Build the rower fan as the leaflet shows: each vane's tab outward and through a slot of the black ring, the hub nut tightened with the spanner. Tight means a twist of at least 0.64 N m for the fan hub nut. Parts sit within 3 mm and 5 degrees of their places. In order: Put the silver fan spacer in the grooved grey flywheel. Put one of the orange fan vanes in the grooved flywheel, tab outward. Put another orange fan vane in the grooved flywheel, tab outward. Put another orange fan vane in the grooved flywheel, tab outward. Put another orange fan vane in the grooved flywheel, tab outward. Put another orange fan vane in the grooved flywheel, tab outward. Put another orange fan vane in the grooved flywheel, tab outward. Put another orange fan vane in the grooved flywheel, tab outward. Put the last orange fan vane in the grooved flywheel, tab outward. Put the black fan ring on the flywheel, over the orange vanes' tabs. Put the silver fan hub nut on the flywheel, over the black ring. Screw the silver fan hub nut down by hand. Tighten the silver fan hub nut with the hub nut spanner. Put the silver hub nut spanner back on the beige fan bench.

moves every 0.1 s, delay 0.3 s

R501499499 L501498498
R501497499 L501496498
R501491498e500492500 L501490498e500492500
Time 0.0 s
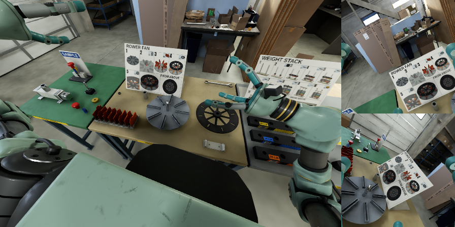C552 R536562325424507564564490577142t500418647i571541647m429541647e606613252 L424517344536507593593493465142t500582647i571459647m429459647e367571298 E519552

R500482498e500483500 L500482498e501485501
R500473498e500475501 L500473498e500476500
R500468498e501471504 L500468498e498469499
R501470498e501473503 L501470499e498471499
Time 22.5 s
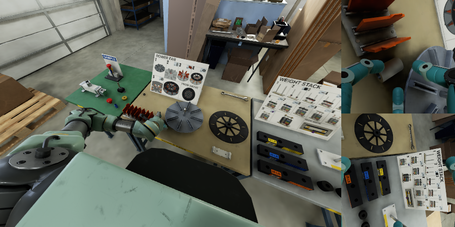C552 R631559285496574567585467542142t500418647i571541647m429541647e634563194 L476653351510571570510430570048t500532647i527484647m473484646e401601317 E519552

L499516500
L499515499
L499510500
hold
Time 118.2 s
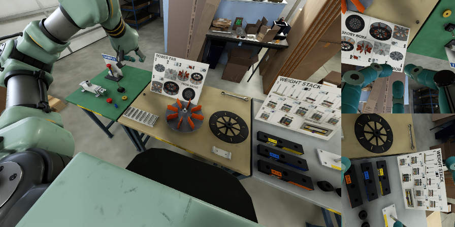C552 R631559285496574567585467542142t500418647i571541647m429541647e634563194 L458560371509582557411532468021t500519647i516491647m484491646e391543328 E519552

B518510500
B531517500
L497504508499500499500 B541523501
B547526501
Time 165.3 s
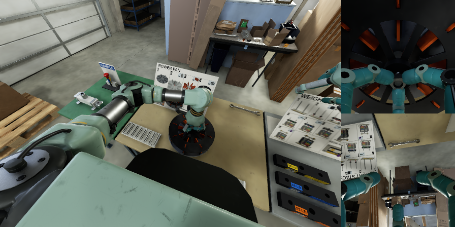C552 R608560319528582550450468580061t500462646i533519646m467519646e633545244 L523640330500600500499500600014t500515632i513492631m486493632e453585338 E519552

L498499499500565500500
L498499499500565500500e503516491
L498499499500565500500t500496498i495504497m506502497
L498499499500565499500t500499499i498501499m502501499
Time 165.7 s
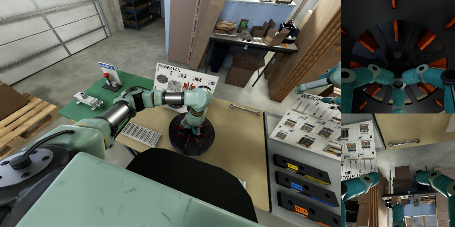C552 R608560319528582550450468580061t500462646i533519646m467519646e633544244 L523640330500600500574500568014t500515632i513493631m486493631e454590335 E519552

L498499499500561500500t500501500i500499500m499500500e504517490
L498499499500542500500t500502500i502499500m498499500
L499499499500520500500t500503500i503498500m497498500
Lt500504500i504498500m496497500
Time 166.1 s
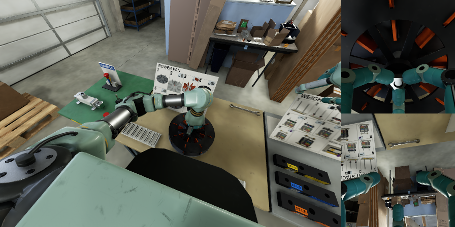C552 R608561319528582550450468580061t500462646i533519646m467519646e633545244 L523640330500600500600500491015t500516632i513493632m486493632e454596332 E519552

Lt500505500i505497500m496497500
hold
Lm498498501
L498499499500496500500i501499501
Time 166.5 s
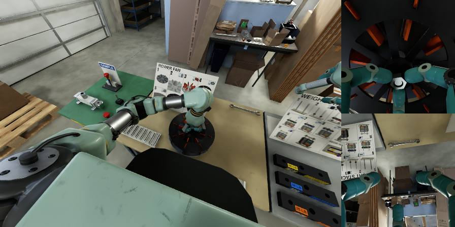C552 R608560319528582550450468580061t500462646i533519646m467519646e633545244 L523640330500600500589500455022t500519632i516491632m484492632e455599331 E519552

L498498499501477500500
L498498499501455500500
L499498500501441499500e498487508
L499499499500436499500
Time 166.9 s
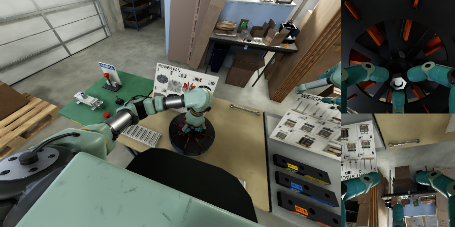C552 R608560319528582550450468580061t500462646i533519646m467519646e634545244 L523640330500600500590500456030t500523632i520489632m481489632e455599331 E519552

L499499499500436499500
L499498499500435500500e500486507
L499498499500435500500
L499498499500435500500
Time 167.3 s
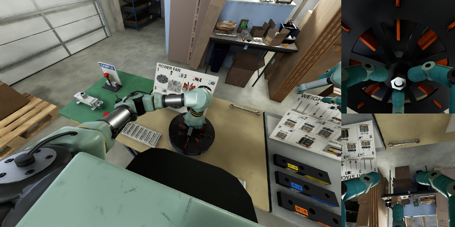C552 R608560319528582550450468580061t500462646i533519646m467519646e633545244 L523640330500600500598500520030t500523632i520488633m480489633e454594334 E519552

L498499500500435500500e500486506
L498499500500435500500
L499499500500435500500
L499498499500436500500e501488504
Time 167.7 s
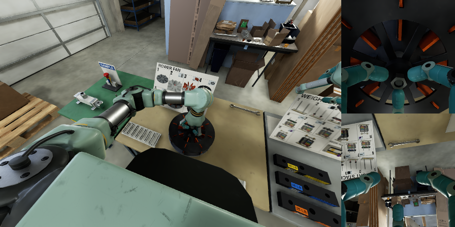C552 R608560319528582550450468580061t500462646i533519646m467519646e633545244 L523640330500600500551500586030t500523632i520488633m480489633e454588336 E519552

L499498499500436499500
L499498499500435499500
L499499499500435500500
L499499499500435500500e502488504
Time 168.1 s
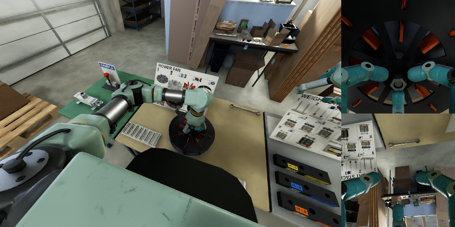C552 R608560319528582550450468580061t500462646i533519646m467519646e634545244 L523640330499600500472500596030t500523632i520488633m480489633e454582339 E519552

L499499499500436500500
L499498499500435500500
L498498500500435500500e501488503
L499498499500435499500
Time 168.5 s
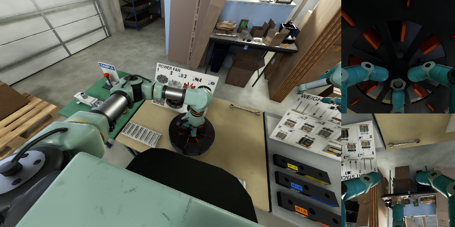C552 R608561319528582550450468580061t500462646i533519646m467519646e634545244 L523640330500600500410500544030t500523632i520488633m480489633e454577340 E519552

L499499499500436499500
L499498499500436499500
L499498499500435500500e503489502
L499498499500435500500t500495500i496502500m504502500
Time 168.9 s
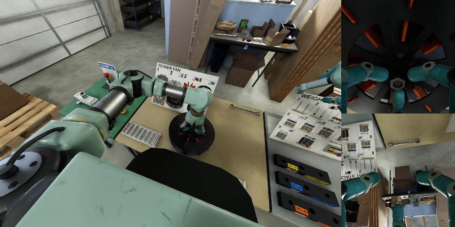C552 R608560319528582550450468580061t500462646i533519646m467519646e633544244 L523640330500600500407500463030t500523632i520488633m480489633e454573341 E519552

L498499499500435500500i496503500
L498499500500439499500t500495500i496503500m504502500
L499499499500458499500t500496500i495503500m504502500
Li495503500m504502500
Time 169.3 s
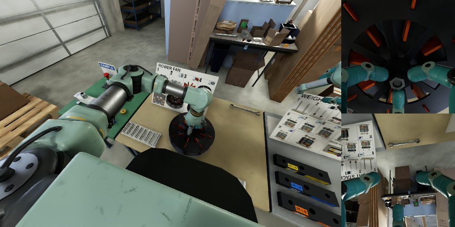C552 R608560319528582550450468580061t500462646i533519646m467519646e634544244 L523640330500600500464500407029t500522632i520488633m481489633e455568342 E519552

Lt500497500i495503500m504503500
Lt500496500i500500499m501500500
L498499499500500500500t500499499i497502497m502501498
Lt500498498i493504495m506503496
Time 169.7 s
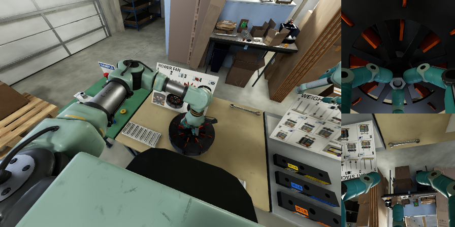C552 R608560319528582550450468580061t500462646i533519646m467519646e633544244 L523640330500600500521500402018t500517632i515492633m486492633e456564343 E519552

L498499500500504500500t500497497i491505495m507505495
L498499499500523500500
L498498499500545501500i493504496m506503496e499513498
L498498499500559501500
L498499499500564500500i492505495m507503496
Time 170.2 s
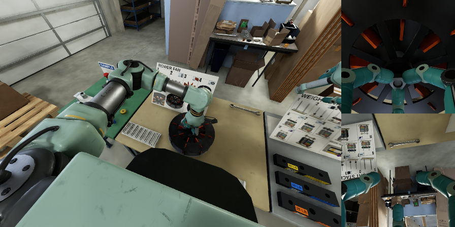C552 R608560319528582550450468580061t500462646i533519646m467519646e633544244 L523640330500600500518500402015t500516632i513492633m487493632e456564343 E519552

L498499499500565500500t500496497i491505494m508504495
L498499499500565500500t500495496i491506493m509504494
L498498499500565500500e498515497
L498498499500565500500t500495497
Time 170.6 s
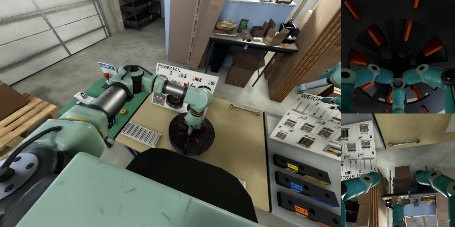C552 R608560319528582550450468580061t500462646i533519646m467519646e633545244 L523640330500600500448500415015t500515632i513492633m487493632e455568342 E519552

L498498499500565500500i491506494
L498498499500565500500e499516496
L498498499500565500500
L498498499500565500500
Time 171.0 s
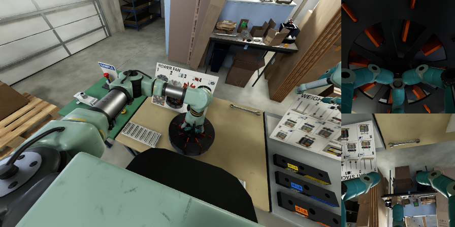C552 R608560319528582550450468580061t500462646i533519646m467519646e633545244 L523640330500600500402500481014t500515631i513492632m487493632e454573341 E519552

L498498499500565500500
L498498499500565500500e500517494
L498498499500565499500
L498498499500565499500
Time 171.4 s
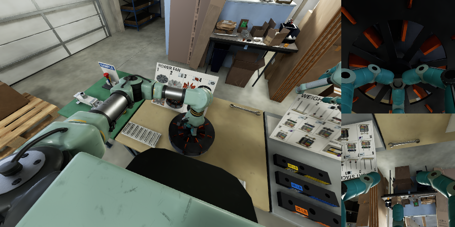C552 R608560319528582550450468580061t500462646i533519646m467519646e633544244 L523640330500600500419500559014t500515632i513492632m487493632e453578340 E519552

L498498499501566499500
L498498499501566500500e502515494
L498498499501565500500
L498499499500565500500
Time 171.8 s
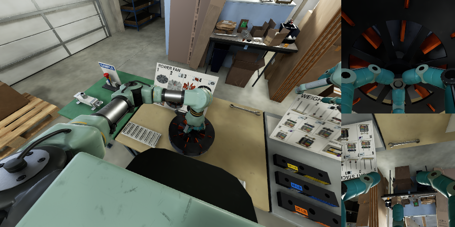C552 R608561319528582550450468580061t500462646i533519646m467519646e633545244 L523641330500600499488501599014t500515632i513492632m487493632e453584338 E519552

L498498499500565500500e502516492
L498498499500565500500
L498498499500565500500
L498498499500565500500t500496497i494504496m507502495
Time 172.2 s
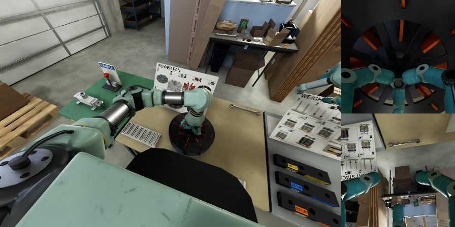C552 R608560319528582550450468580061t500462646i533519646m467519646e633545244 L523641330500600500566500575014t500516632i513493632m487493632e453589336 E519552

L498499499500565499500t500499499i498501499m503501499e504518490
L498498499500561499500t500501500i500499500m499500500
L498499499500542499500t500502500i501499500m498499500
L499499499500520500500t500503500i502498500m497498500
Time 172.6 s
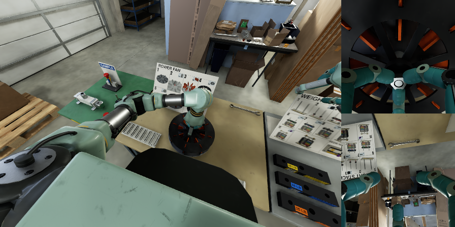C552 R608561319528582550450468580061t500462646i533519646m467519646e633545244 L523641330500600500600500503015t500516632i513493632m487494632e454594333 E519552

L499499499t500504500i503498500m496497500
Lt500506500i506496499m495496500
Lt500503500
Li503498500
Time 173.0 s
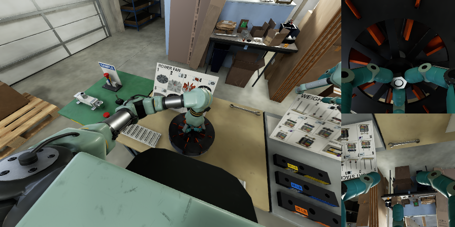C552 R608560319528582550450468580061t500462646i533519646m467519646e634545244 L523641330500600499590500457020t500519632i515492633m485492632e455598331 E519552

L499498499501496500500
L499498499501478500500
L498499499501457500500e499492505
L498499500501443500500
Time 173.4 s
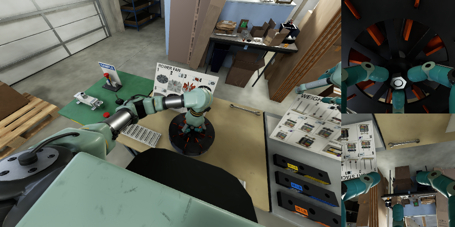C552 R608560319528582550450468580061t500462646i533519646m467519646e633545244 L523641330500600499590500457030t500523632i520488632m480489632e455598331 E519552

L499499500500439500500
L499498500500438500500e500487507
L499498499500437499500
L499498499500437500500
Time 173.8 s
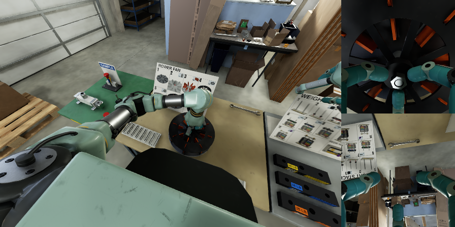C552 R608560319528582550450468580061t500462646i533519646m467519646e633545244 L523641330499600501600500509030t500523632i520488633m480489632e454595333 E519552

L499498500500438500500e500486506
L499499500500438500500
L499499499500438500500
L499498499500438500500e501488505
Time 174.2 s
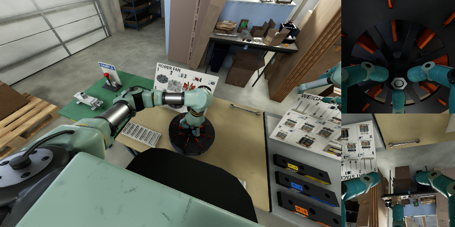C552 R608560319528582550450468580061t500462646i533519646m467519646e633545244 L523640330499600500563500578030t500523632i520488633m480489632e454589336 E519552

L499498499500438500500
L499499499500438500500
L499498500500437500500e501488504
L499498500500437500500
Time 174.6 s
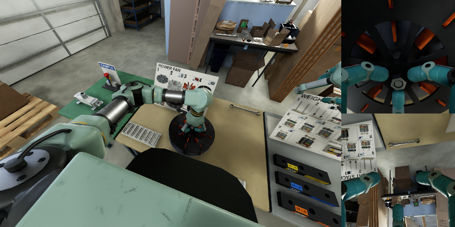C552 R608560319528582550450468580061t500462646i533519646m467519646e634545244 L523640330499600500489500599030t500523632i520488633m480489632e454584338 E519552

L498499499500438500500
L499499499500438500500
L498499499500438500500e500489503
L499498499500438500500
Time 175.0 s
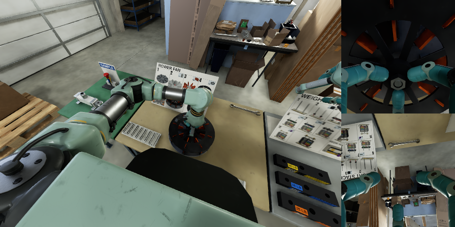C552 R609560319528582550450468580061t500462646i533519646m467519646e633545244 L523640330499600500421500561030t500523632i520488633m480489632e454579340 E519552

L498498499500438500500
L499498499500438500500e502490502
L499499499500438500500
L499499499500438499500
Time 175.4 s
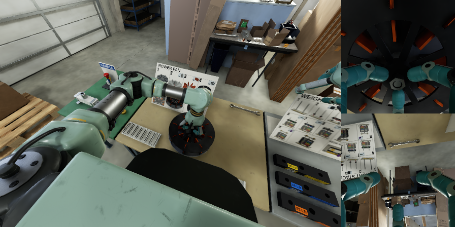C552 R608560319528582550450468580061t500462646i533519646m467519646e633545244 L523641330500600499401500487030t500523632i520488633m480489632e454574341 E519552

L499499500500437499500
L499498500500437500500
L499498499500438500500t500495500i496502500m503502500e505490501
L499498499500438500500t500494500m504502500
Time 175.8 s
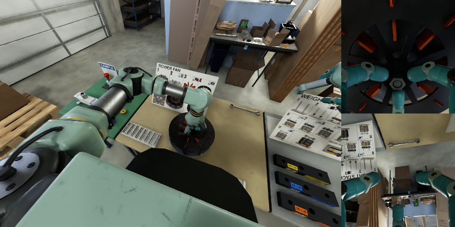C552 R608561319528582550450468580061t500462646i533519646m467519646e634545244 L523641330500600499440500420030t500523632i520488633m480489632e455570342 E519552

L498499499500442500500i496503500
L499499500500460500500t500496500i496503500m504502500
L499499499500481500500i496503500m504502501
Lt500500501i495502500m504502501
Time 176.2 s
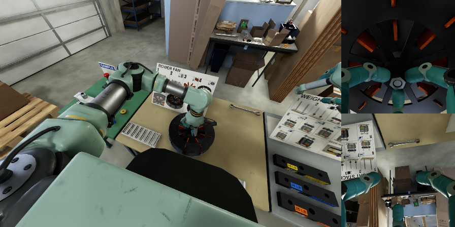C552 R608561319528582550450468580061t500462646i533519646m467519646e633545244 L523641330500600500516500401023t500518632i517490633m483490632e456566343 E519552

Lt500502500i499500500m502501500
Lt500498498i496502497m503502497
L498499499500503500500t500495497i493504495m506504495
L498499499500522500500t500493496i490505493m509505493
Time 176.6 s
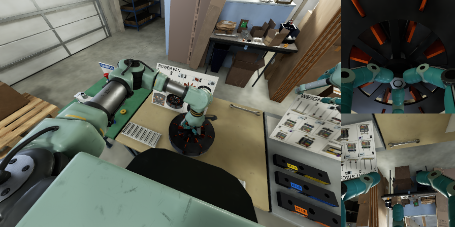C552 R608561319528582550450468580061t500462646i533519646m467519646e634545244 L523641330500600500540500408018t500517633i514492634m486492633e457563343 E519552

L499498499500543500500
L499498499500558500500e497517498
L498498499500561500500i492505494m508503495
L498498499500562500500
L498498499500562500500i492506494
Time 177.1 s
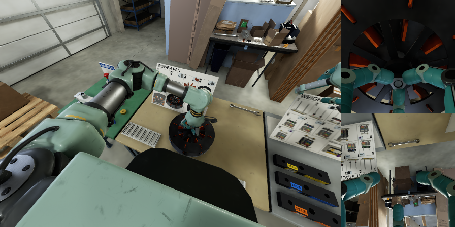C552 R608561319528582550450468580061t500462646i533519646m467519646e633545243 L523641330500600500517500401014t500515632i513492632m487493632e456564343 E519552

L498498499500562500500
L498498499500562499500
L498498499500563499500e498515497
L498498499500563500500
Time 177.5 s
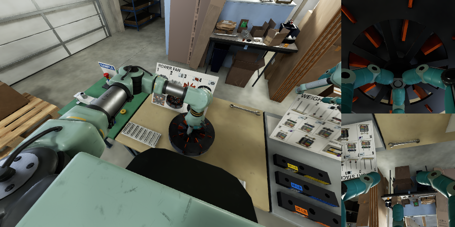C552 R608560319528582550450468580061t500462646i533519646m467519646e633545244 L523641330500600500434500424014t500515631i513492632m487493632e455570342 E519552

L498498499500562500500
L498498499500562500500e500514496
L498498499500562500500
L498498499500562500500
